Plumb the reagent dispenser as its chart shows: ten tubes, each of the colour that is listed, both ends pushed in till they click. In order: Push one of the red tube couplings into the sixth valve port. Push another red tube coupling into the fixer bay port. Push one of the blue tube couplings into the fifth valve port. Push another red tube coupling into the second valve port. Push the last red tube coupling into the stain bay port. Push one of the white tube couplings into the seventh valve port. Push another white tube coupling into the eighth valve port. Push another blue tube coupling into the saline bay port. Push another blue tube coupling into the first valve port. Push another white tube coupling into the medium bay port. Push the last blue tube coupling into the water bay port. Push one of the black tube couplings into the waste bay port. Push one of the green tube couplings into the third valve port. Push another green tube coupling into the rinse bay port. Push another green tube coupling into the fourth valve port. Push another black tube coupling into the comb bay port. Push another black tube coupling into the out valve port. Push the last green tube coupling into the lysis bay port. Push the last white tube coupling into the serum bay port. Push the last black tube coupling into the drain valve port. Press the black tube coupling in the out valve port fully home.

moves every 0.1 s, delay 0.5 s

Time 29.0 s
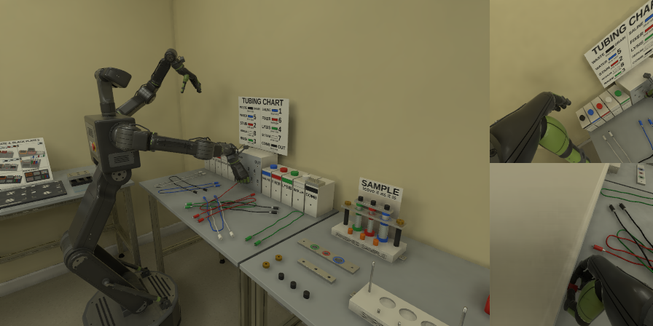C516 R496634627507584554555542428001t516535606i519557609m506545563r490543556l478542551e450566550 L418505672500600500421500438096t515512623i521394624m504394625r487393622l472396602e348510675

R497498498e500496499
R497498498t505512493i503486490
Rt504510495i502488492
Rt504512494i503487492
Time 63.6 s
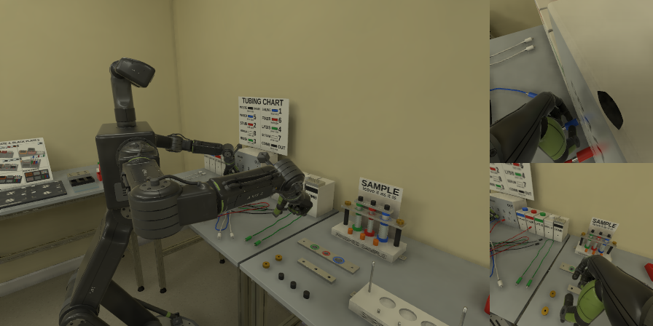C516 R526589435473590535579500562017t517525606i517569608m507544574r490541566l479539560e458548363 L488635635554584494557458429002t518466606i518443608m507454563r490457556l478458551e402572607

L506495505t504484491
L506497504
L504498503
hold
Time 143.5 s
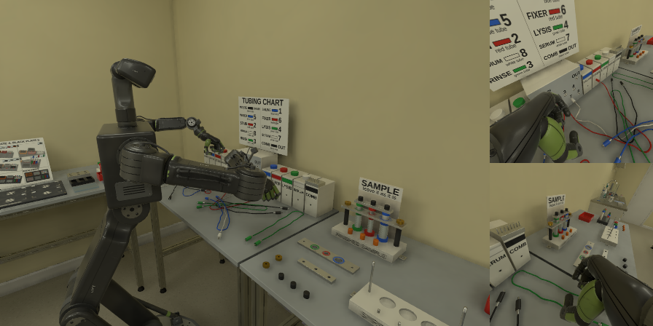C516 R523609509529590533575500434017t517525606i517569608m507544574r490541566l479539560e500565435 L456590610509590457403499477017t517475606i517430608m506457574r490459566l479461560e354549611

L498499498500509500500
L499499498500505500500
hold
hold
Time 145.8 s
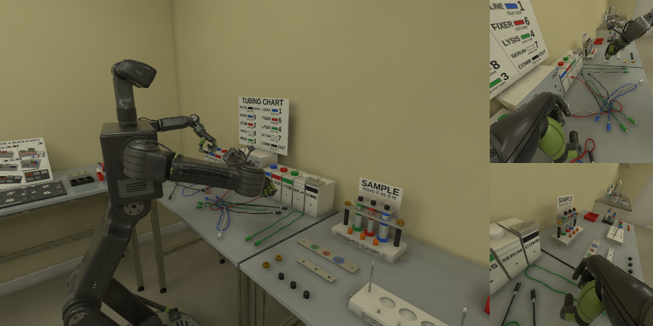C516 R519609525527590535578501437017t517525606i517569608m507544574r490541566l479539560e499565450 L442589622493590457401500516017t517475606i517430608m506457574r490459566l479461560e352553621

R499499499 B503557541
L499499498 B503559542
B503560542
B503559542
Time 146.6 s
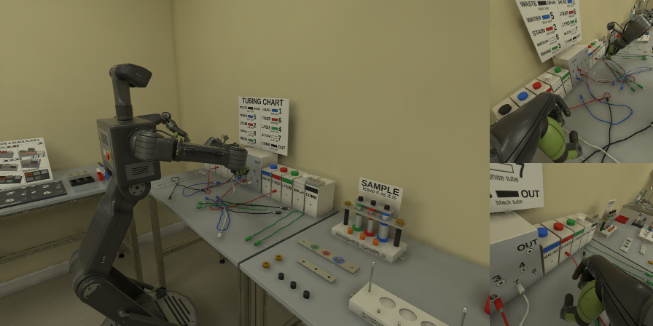C516 R486609594519590540590500457017t517525606i517569608m507544574r490541566l479539560e484565516 L390589672503590456400500493017t517475606i517430608m506457574r490459566l479461560e302552650

B503546532
B502541529
B502535525
B502529521
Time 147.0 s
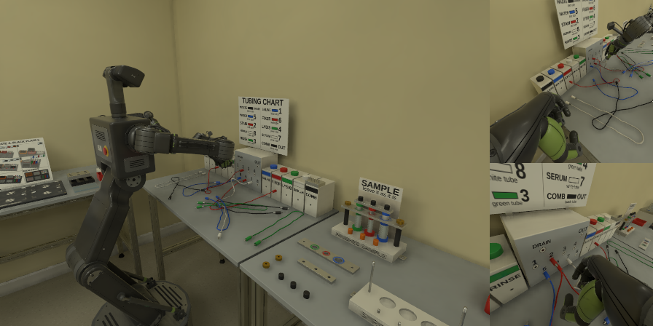C516 R463609628514590542595500468017t517525606i517569608m507544574r490541566l479539560e470565550 L358589693509590457402500481017t517475606i517430608m506457574r490459566l479461560e273552661

B502522516
B501515511
B501508506
hold
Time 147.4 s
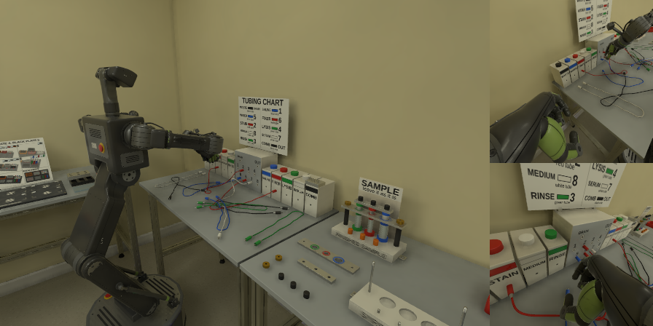C516 R443609651511590542597500476017t517525606i517569608m507544574r490541566l479539560e457565574 L332589706512590458404500472017t517475606i517430608m506457574r490459566l479461560e251553667

hold
hold
hold
hold
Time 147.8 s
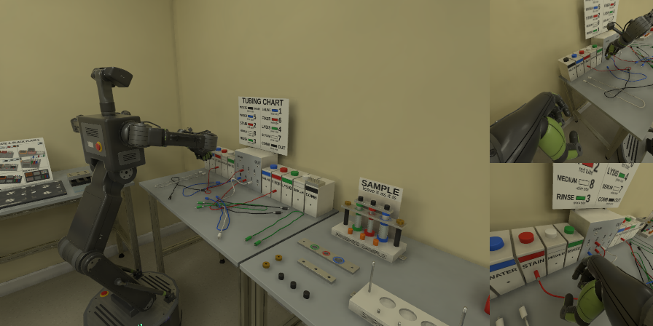C516 R434609659509590543598500480017t517525606i517569608m507544574r490541566l479539560e452565583 L322589711514590459405500469017t517475606i517430608m506457574r490459566l479461560e243553669

hold
hold
hold
hold
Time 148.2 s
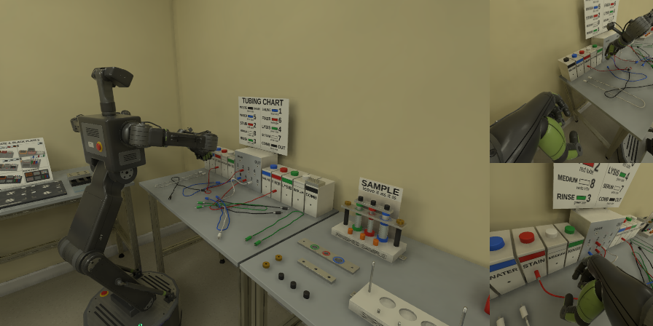C516 R435609659509590543598500480017t517525606i517569608m507544574r490541566l479539560e452565583 L323589710514590459405500469017t517475606i517430608m506457574r490459566l479461560e243553669

R495504504
R488510511500501500500
R480518518500505500500
R476524523500510500500
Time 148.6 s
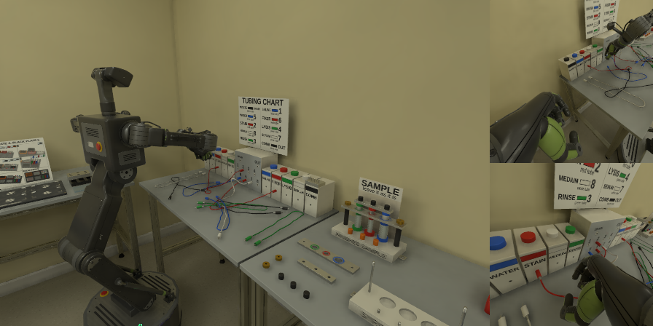C516 R434609659509590543598500480017t517525606i517569608m507544574r490541566l479539560e452565583 L322589711514590459405500469017t517475606i517430608m506457574r490459566l479461560e243553669

R476527524500516500500e460519538
R479526522501521500500e455516538
R485527520501522500500
R491527517500521500500
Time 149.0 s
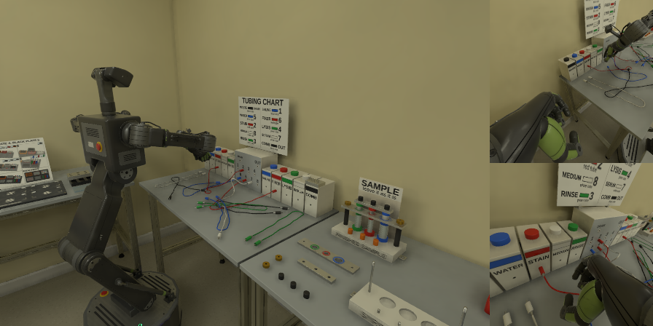C516 R430614664510590543597500477017t517525606i517569608m507544574r490541566l479539560e447568590 L322589711514590459405500469017t517475606i517430608m506457574r490459566l479461560e243553669

R497522511500515500500
R501515506501508500500
R503507502501503500500
hold
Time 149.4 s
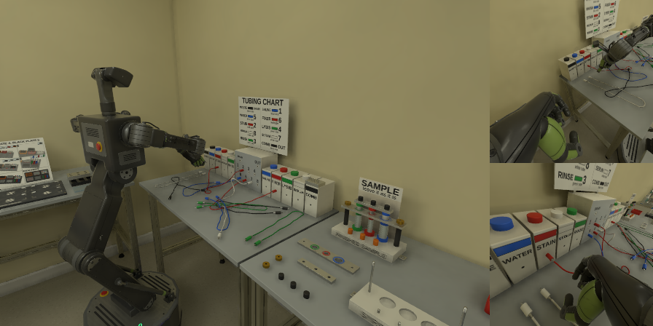C516 R421626675522590538587500450017t517525606i517569608m507544574r490541566l479539560e428576605 L322589711514590459405500469017t517475606i517430608m506457574r490459566l479461560e243553669

hold
hold
R506505503502502503500t500504500i500496500
R511510508505505506500t500504499i501496499m500500499l500500499
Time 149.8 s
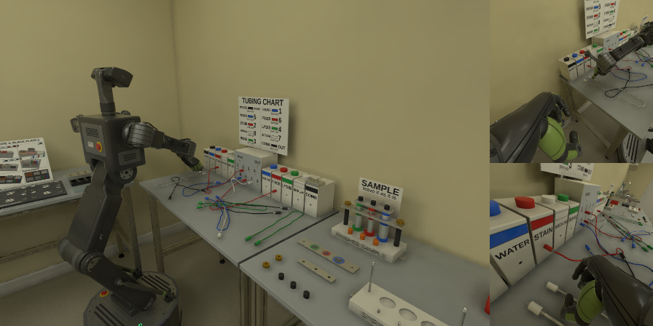C516 R421634679527590534578500438017t517525606i517569608m507544574r490541566l479539560e418579610 L322589711514590459405500469017t517475606i517430608m506457574r490459566l479461560e243553669

R513512510506505507500t500503500i500497500m499500500l500501500
R512512509506504506500t500504499i501495498m500500499r500500499l500500499
R509513508504503504500t500500501i500499500m500500501r500500501l500500501
R505513506t500502499i500496499m500500499r500500499l500500499
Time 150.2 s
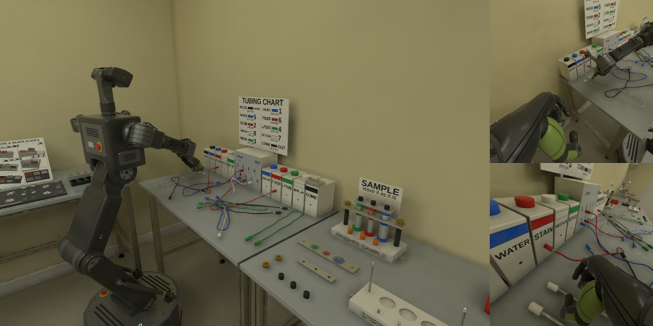C516 R422635679526590535578502437016t517525606i517569608m507544574r490541566l479539560e418580610 L322589711514590459405500469017t517475606i517430608m506457574r490459566l479461560e243553669

R502510504t500499500i499502501m500500501r500500501l501500500
R502507502t500499500
Rl500500501
R501500499
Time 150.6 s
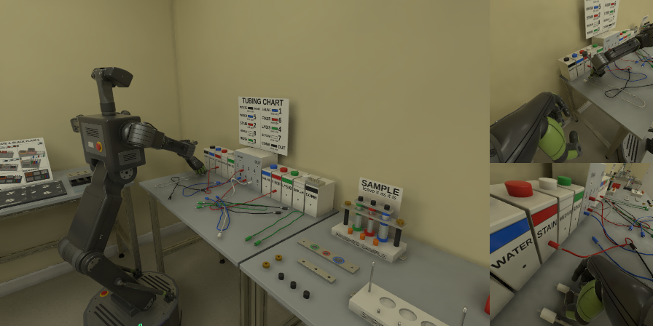C516 R427641684521589540572513432008t517530606i518564607m506544574r490540565l479539559e416581610 L322589711514590459405500469017t517475606i517430608m506457574r490459566l479461560e243553669

Ri500500501
hold
Rt500505501i500496501
Rt500505500i500496500
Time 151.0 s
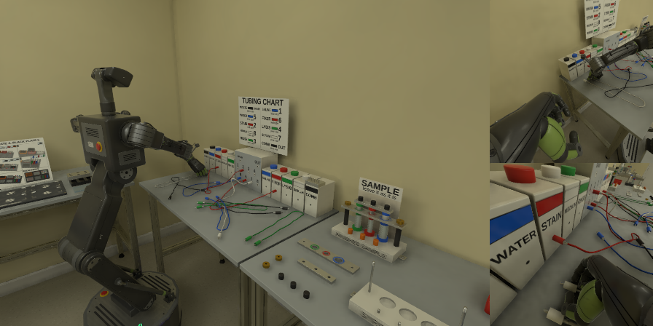C516 R428644686521589540572514432010t517529606i518565607m506543574r490540566l479539560e413582611 L322589711514590459405500469017t517475606i517430608m506457574r490459566l479461560e243553669

R500499498i500495500
Rt500502500i500495500
Ri500495500
Rt500498499i500499499
Rt501503497i501497497m500500498r500500498l500500498
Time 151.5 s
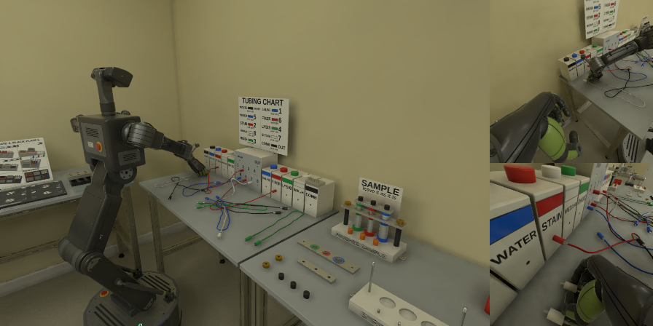C516 R428644686521589540572514432005t517532607i518562608m506543574r490540566l478539560e413582611 L322589711514590459405500469017t517475606i517430608m506457574r490459566l479461560e243553669

Rt501507496i501494496m500500497r500500497l501500497
Rt501509496i501493496m500500497r500500497
Rt501508496i502491496m500500497r500500497l501501497
Rt500507497i501492497m500500497r500500497
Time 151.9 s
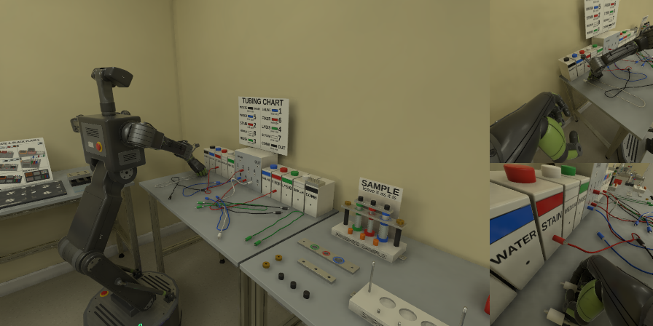C516 R428644686521589540572514432003t517533607i518558608m506543574r490540566l478539560e413582611 L322589711514590459405500469017t517475606i517430608m506457574r490459566l479461560e243553669

R501498498t500504499i501495499m500500497r500500497l500500498
Rt500503499m500500497r500500497l500500498
Ri501496498m500500497l500500498
Rt500504498m500500497r500501497l500501498
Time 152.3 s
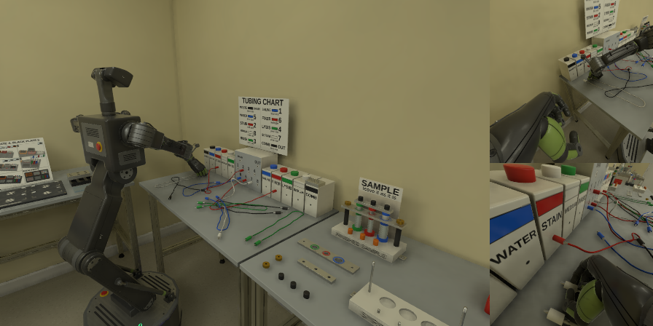C516 R428644686521589540572514432001t518534605i519558607m507544571r490540563l479539557e413582611 L322589711514590459405500469017t517475606i517430608m506457574r490459566l479461560e243553669

hold
Rm500500497r500501498l500501498
hold
hold
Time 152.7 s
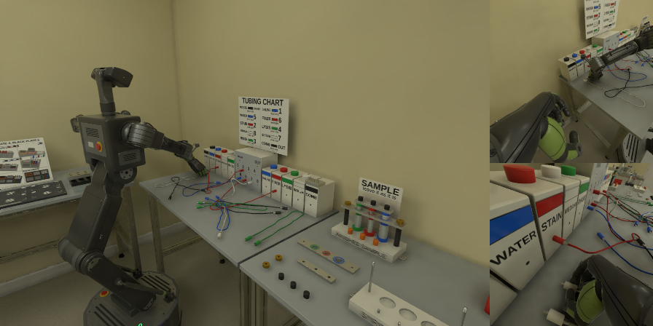C516 R428644686521589540572514432001t518534606i519558608m507544567r490540559l479540554e413582611 L322589711514590459405500469017t517475606i517430608m506457574r490459566l479461560e243553669

R501489497t501506497i501494496m500501499r499501499l500501499
R504478494e514490498
R512467486t500507497i501492496r500502499
R520462477t500508497
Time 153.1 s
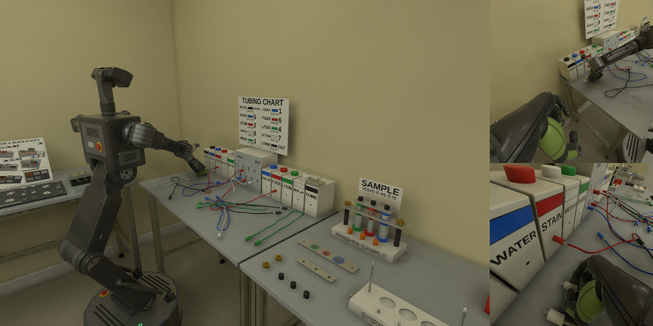C516 R428644686521589540572514432001t518534606i519558608m507544563r490541557l478541552e413582611 L322589711514590459405500469017t517475606i517430608m506457574r490459566l479461560e243553669

R526463469501500501500t501510496i502490495
R530467466501501501500t501512494i502488493
R533474462501502502500t501513493i503487492e540489467
R534479460501501502500t501515492i503485491
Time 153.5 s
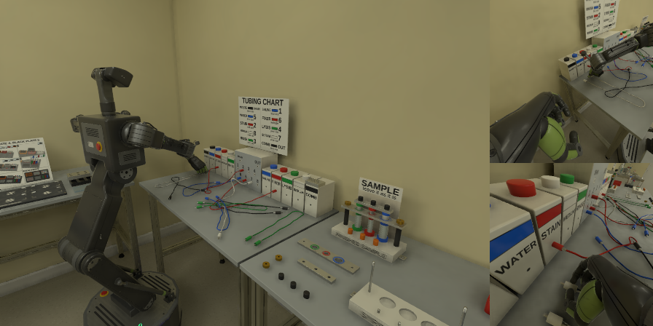C516 R430636684521589541572514432002t518534606i518557608m507545562r490542556l478542551e421579609 L322589711514590459405500469017t517475606i517430608m506457574r490459566l479461560e243552669

R535482459502501502500t502516491i504484490
R535485458502502502500
R535487457502502502500t501514492i503486491
R534488457502502502500t500510495i502490494e523491456
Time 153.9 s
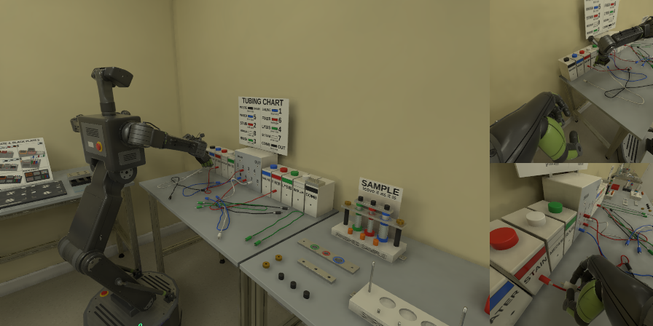C516 R442622670520589542571516432001t518535606i518557608m507545562r490543556l478542551e439575596 L322589711514590459405500469017t517475606i517430608m506457574r490459566l479461560e243552669

R534491457502502503500t500507496i501492495e520490453
R534494457502502503500i502492495e516491452
R533496456502501503500
R533498455503502502500
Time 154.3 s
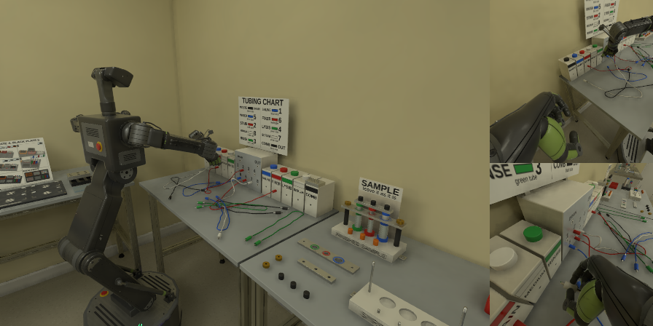C516 R458616652518588544570520431001t518534606i518557608m507545562r490543556l478542551e453573576 L322589711514590459405500469017t517475606i517430608m506457574r490459566l479461560e243552669

R533500454503502503500
R532502453503502503500
R531506453503503503500
R530512453504503503500e495485454
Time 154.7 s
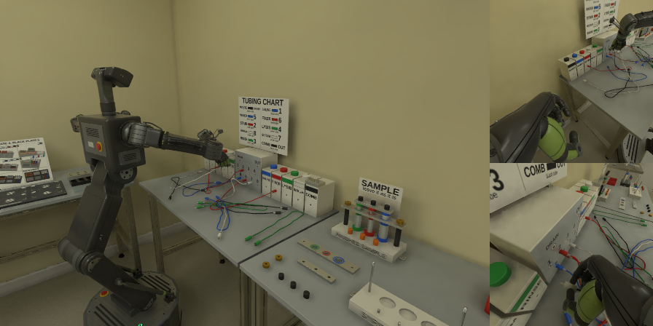C516 R472613634516587547567525430002t518534606i519557608m507545562r490543556l478542551e460569555 L322589711514590459405500469017t517475606i517430608m506457574r490459566l479461560e243553669

R527519455504503504500e492487456
R524524460505503504500t501508496i501491495e491491464
R521532472505503504500t501507497i501492496
R519535485504503503500t501508496i501491495
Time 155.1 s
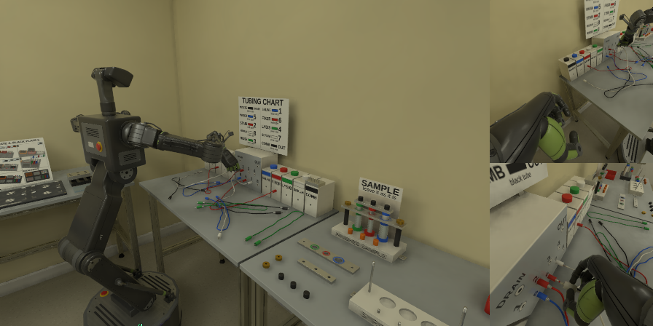C516 R486614614514585550563531429002t518534606i519557608m507545562r490543556l478542551e461565532 L322589711514590459405500469017t517475606i517430608m506457574r490459566l479461560e243553669

R515528497t501510496i502490494
R511516505t501512495i502489493
R505506504500500500500t501513493i502487491
Rt501509495i502491494
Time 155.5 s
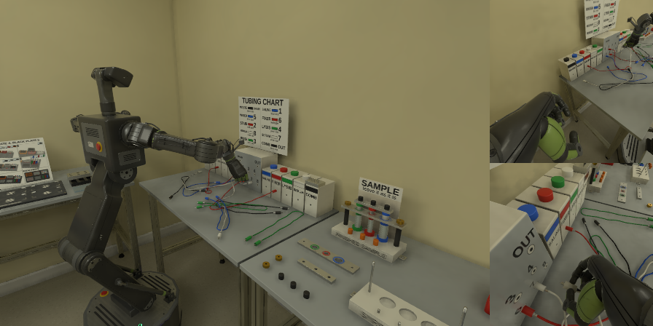C516 R497625598511582556558540429002t518534606i519557608m507545562r490543556l478542551e458561517 L322589710514590459405500469017t517475606i517430608m506457574r490459566l479461560e243553669

R499498499t501507496i501492495
hold
Rt501507497
hold
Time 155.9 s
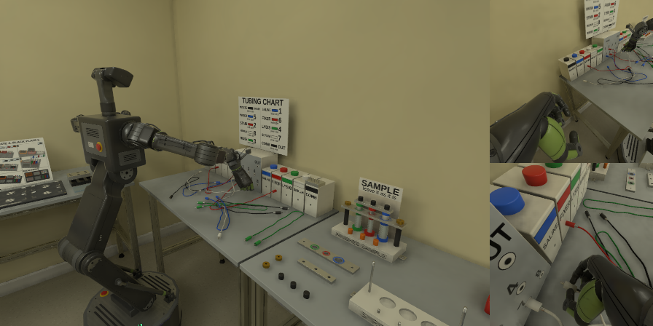C516 R502634599511582557556542429001t518534606i519557608m507545562r490543556l478542551e458564520 L323589711514590459405500469017t517475606i517430608m506457574r490459566l479461560e243553669

hold
R499499500
hold
R499499500
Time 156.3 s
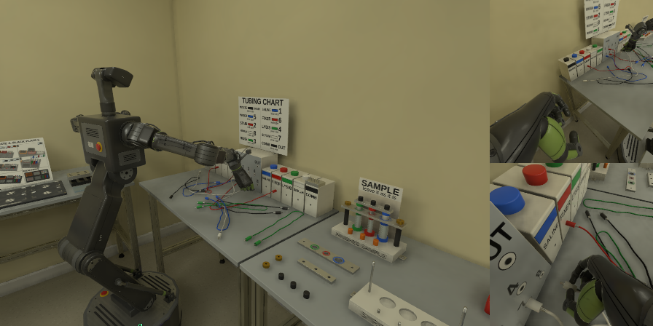C516 R502634599511582557556542429002t518534606i519557608m507545562r490543556l478542551e458564520 L322589711514590459405500469017t517475606i517430608m506457574r490459566l479461560e243553669

hold
hold
R505500503500499501500
R511501506499498502500
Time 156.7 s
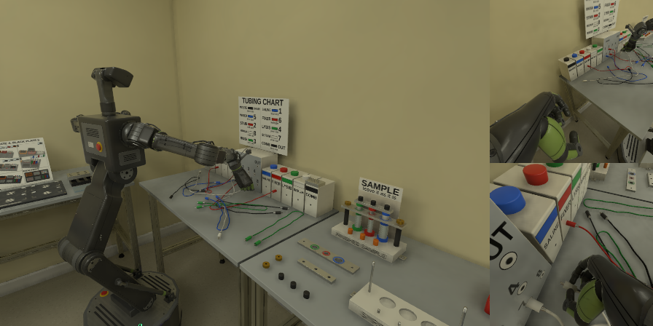C516 R502634599511582557556542429002t518534606i519557608m507545562r490543556l478542551e458565520 L322589711514590459405500469017t517475606i517430608m506457574r490459566l479461560e243553669

R513501508498498502500
R513500507498499502500
R511499506
R509499505
R506499503
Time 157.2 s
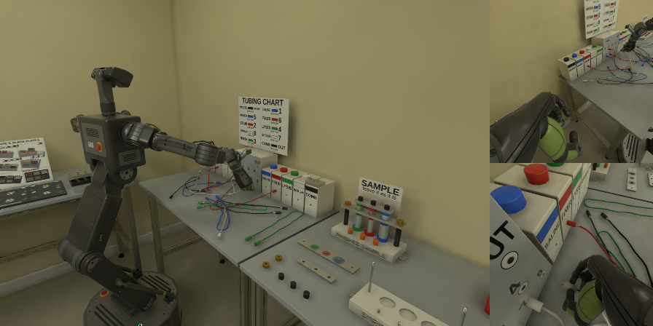C516 R503634600509582557557542429002t518534606i519557608m507545562r490543556l478542551e458566522 L322589711514590459405500469017t517475606i517430608m506457574r490459566l479461560e243553669

R504499503
R504498502
R504498502
R503498502
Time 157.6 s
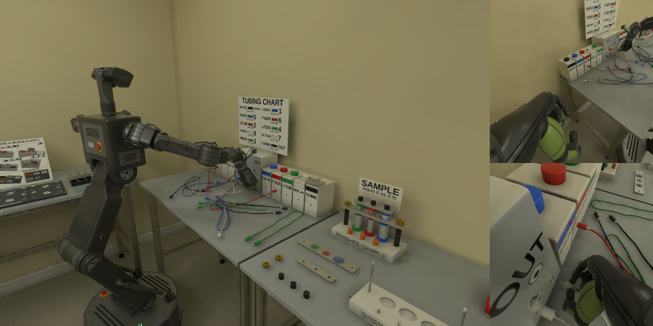C516 R509635603506583555556542429002t518534606i519557608m507545562r490543556l478542551e459567527 L322589711514590459405500469017t517475606i517430608m506457574r490459566l479461560e243553669

R503497502t502509496i501491495
Rt502511495i501489494
Rt503513493i502488492
Rt503514492i503487491
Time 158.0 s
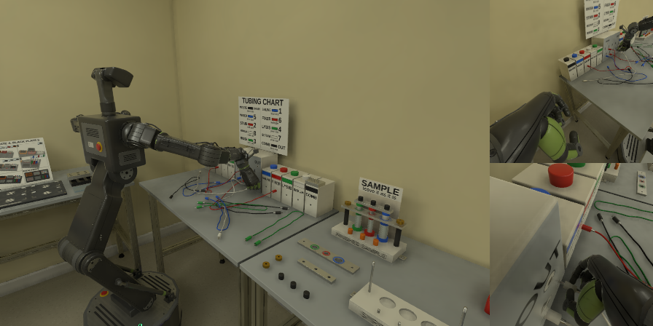C516 R511635605506583555556542429002t518534606i519557608m507545562r490543556l478542551e460568529 L322589711514590459405500469017t517475606i517430608m506457574r490459566l479461560e243553669

Rt503516492i503485490
Rt503517491
Ri503484489
hold
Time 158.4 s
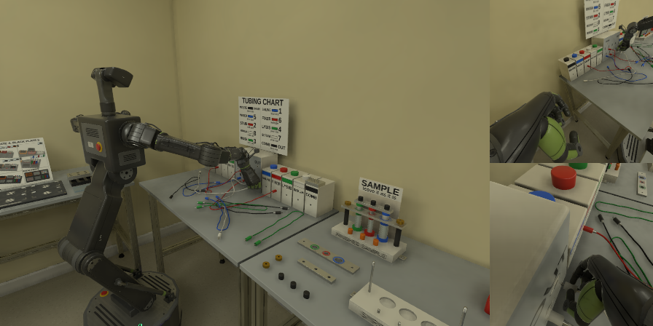C516 R511634605507583555556542429002t517534607i518557608m507545562r490543556l478542551e460568530 L322589711514590459405500469017t517475606i517430608m506457574r490459566l479461560e243553669

hold
R501497502
R502497503t504517490
R503496504
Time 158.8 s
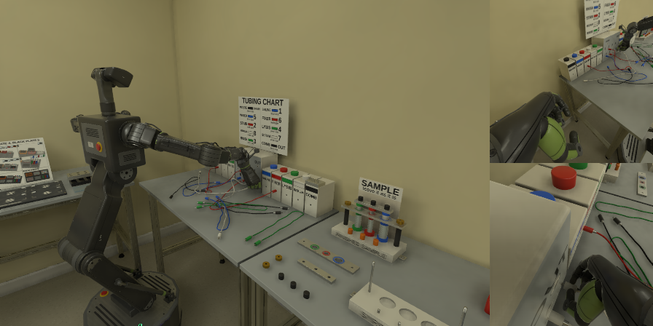C516 R511634605507583555556542429002t517534607i519557609m507545562r490543556l478542551e460568530 L322589711514590459405500469017t517475606i517430608m506457574r490459566l479461560e243553669

R504496505
R505497505
R504499504
R503499503
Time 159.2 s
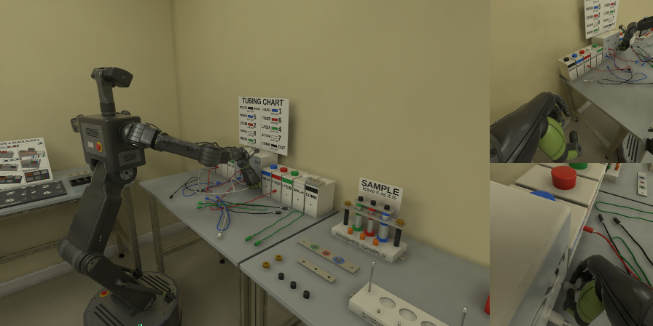C516 R512634605507584554556542429001t517534607i519557608m507545562r490543556l478542551e460568530 L322589711514590459405500469017t517475606i517430608m506457574r490459566l479461560e243553669

hold
hold
hold
hold
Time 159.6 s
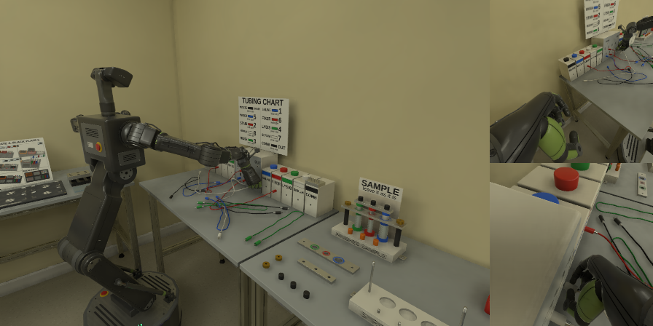C516 R512634606507584555556542429001t517534607i519557608m507545562r490543556l478542551e460569532 L322589711514590459405500469017t517475606i517430608m506457574r490459566l479461560e243553669

R500498500
R499498499
R498498498
R498498497
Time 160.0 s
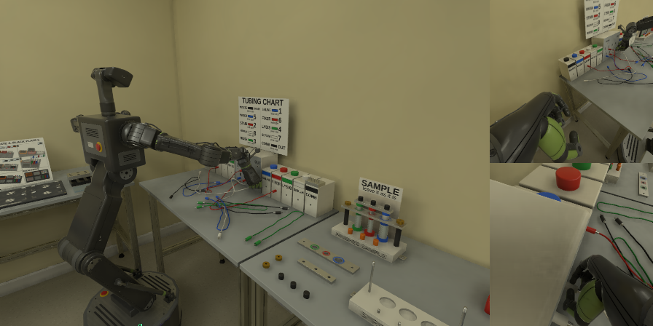C516 R513634606507584555556542429002t517534607i519557608m507545562r490543556l478542551e460569532 L322589711514590459405500469017t517475606i517430608m506457574r490459566l479461560e243553669

hold
R498498498t503515492i503485490
Rt503517490i503483488
hold
Ri504484489
